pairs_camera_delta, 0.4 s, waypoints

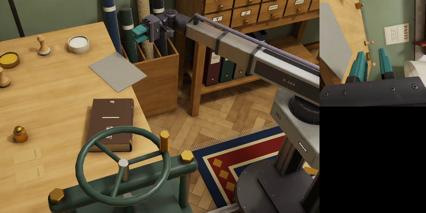R -94 -286 1490, -76 48 -44, -1 -68 -73, 26. Base. Camera 1024, 0 -68 -73

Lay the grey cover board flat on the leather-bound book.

position x=+0 y=+68 z=+73 rotation rx=+0.3 ry=+0.3 rz=-0.2 | base forward=+0 left=+0 turn_left=+0.0
